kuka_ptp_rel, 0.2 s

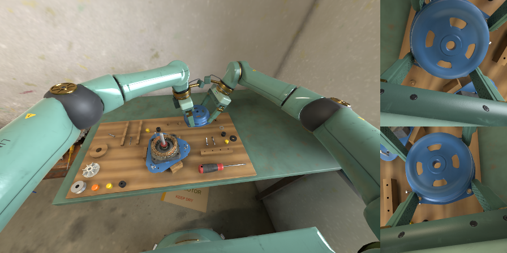R joints 83 30 -73 65 -107 94 -95, 596 -134 114, -7 50 -87, 99 14 0, 95. L joints 97 -2 -98 52 124 -87 -3, 585 -50 110, 1 -19 -98, -99 -15 2, 99. Torso joints 290. Base. Camera 164 -9 522, 65 -7 -75, -11 -99 0

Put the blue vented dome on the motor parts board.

R: PTP_REL {A1 -1.91, A2 -1.62, A3 -0.40, A4 -5.44, A5 0.65, A6 -1.74, A7 -3.97}
R: GRIP(89.8)
L: PTP_REL {A1 -3.73, A2 -4.33, A3 0.48, A4 -8.82, A5 -1.86, A6 1.32, A7 -4.94}
L: GRIP(94.0)
